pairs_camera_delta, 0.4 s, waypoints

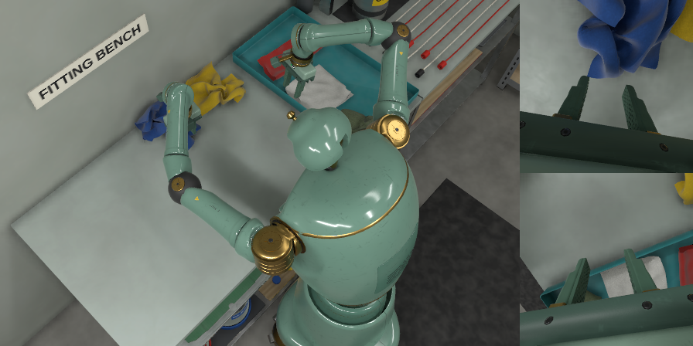R 102 -268 1726, -15 57 81, -58 -71 40, 46. L -243 -127 1795, -1 49 87, 80 -52 30, 45. Base. Camera 2330, 1 -49 -87

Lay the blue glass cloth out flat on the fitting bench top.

R: position x=+0 y=+0 z=+0 | L: position x=-7 y=+24 z=+49 rotation rx=-0.8 ry=-0.4 rz=-1.3 | base forward=+0 left=+0 turn_left=+0.0
